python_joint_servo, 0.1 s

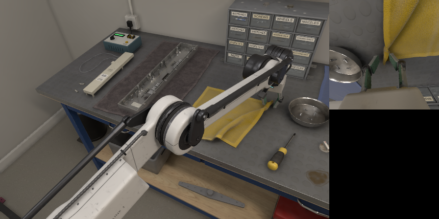R joints 15 78 102 0 81 -13, 978 -255 926, 16 -4 -99, 4 100 -4, 32. Torso joints 385. Camera 136 -323 1671, 58 43 -69, 50 -86 -11
arm.servo_j([0.263, 1.357, 1.775, 0.001, 1.409, -0.230])
arm.gripper.move(0.032)
torso.move(0.385)

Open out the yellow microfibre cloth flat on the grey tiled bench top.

arm.servo_j([0.268, 1.312, 1.763, 0.000, 1.417, -0.227])
